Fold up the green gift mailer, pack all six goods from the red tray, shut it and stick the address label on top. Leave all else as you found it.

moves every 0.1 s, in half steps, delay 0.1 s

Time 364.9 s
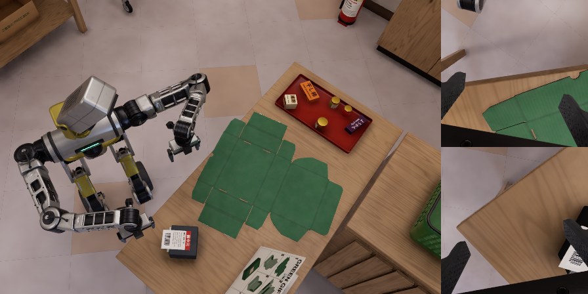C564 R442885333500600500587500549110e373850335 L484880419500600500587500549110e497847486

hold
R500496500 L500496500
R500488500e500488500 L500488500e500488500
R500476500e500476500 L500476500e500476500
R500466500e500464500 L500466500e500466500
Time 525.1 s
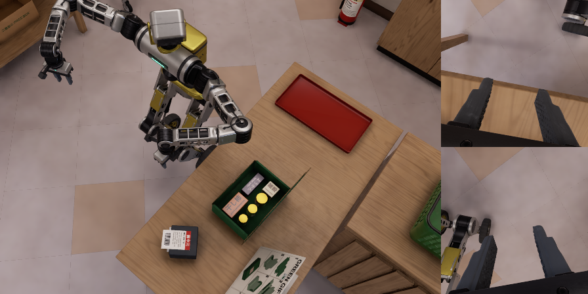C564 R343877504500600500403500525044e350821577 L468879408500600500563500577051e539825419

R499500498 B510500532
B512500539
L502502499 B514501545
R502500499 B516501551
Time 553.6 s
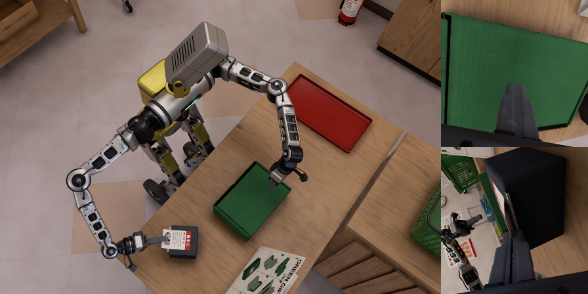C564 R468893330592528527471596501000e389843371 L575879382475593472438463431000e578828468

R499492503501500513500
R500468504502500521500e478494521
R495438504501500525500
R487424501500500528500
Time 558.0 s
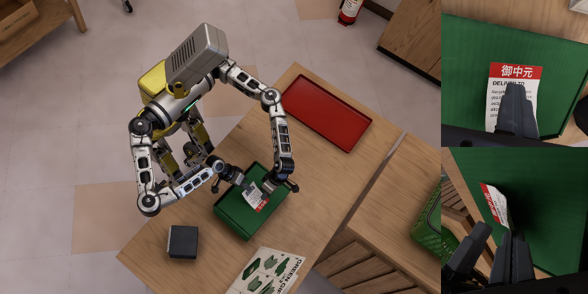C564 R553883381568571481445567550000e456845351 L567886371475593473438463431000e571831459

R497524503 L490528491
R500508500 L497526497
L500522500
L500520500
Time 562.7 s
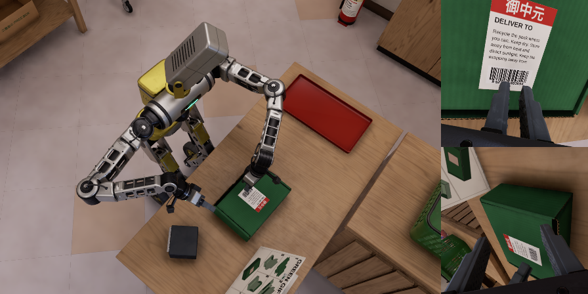C564 R511871357568571481445567550060e403841360 L552883383482596480436473428013e574824464

L547448555500500500519
L557468564
L560480567500500500513
L563484570
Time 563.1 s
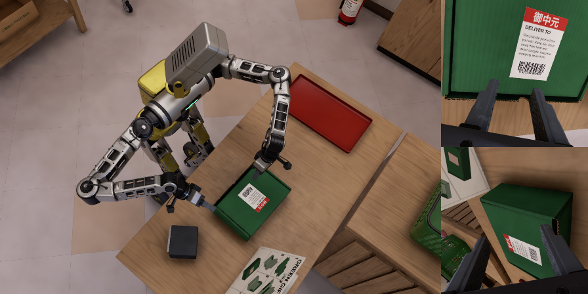C564 R511871357568571481445567550060e403841360 L562873394482596479436473428050e579817476

L559484570
L536490544
L512496515
hold
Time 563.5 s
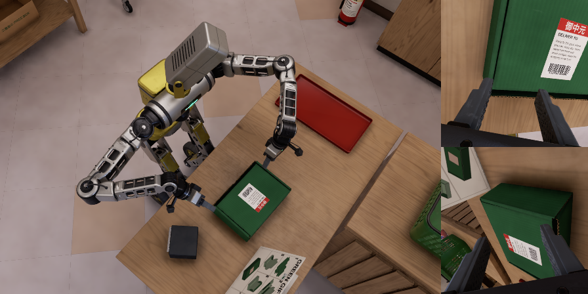C564 R511871357568571481445567550060e403841361 L572870406482596479436472428050e584817490

hold
hold
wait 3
R499500503
hold
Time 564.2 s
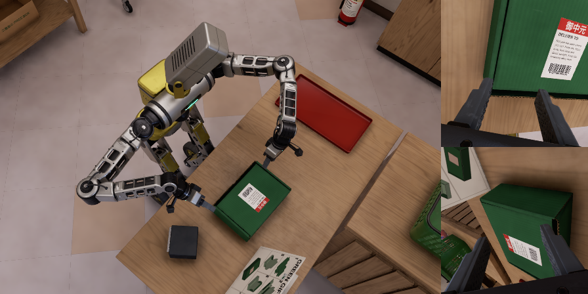C564 R511871357568571481445567550060e403841360 L572870406482596479436473428050e584817489

R500500500
hold
hold
hold
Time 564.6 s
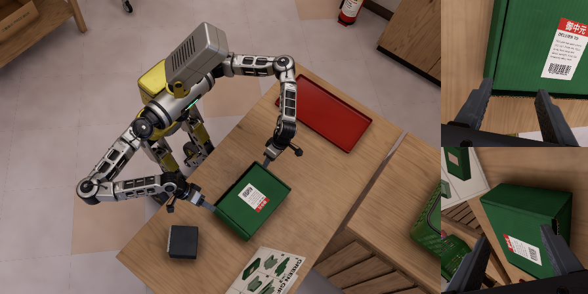C564 R511871357568571481445567550060e403841361 L572870406482596479436473428050e584817489

hold
hold
hold
hold
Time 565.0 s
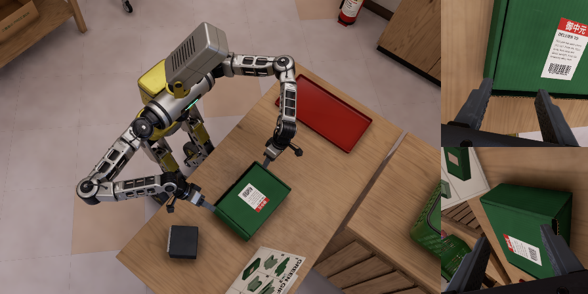C564 R511871357568571481445567550060e403841360 L572870406482596479436473428050e584817489

done
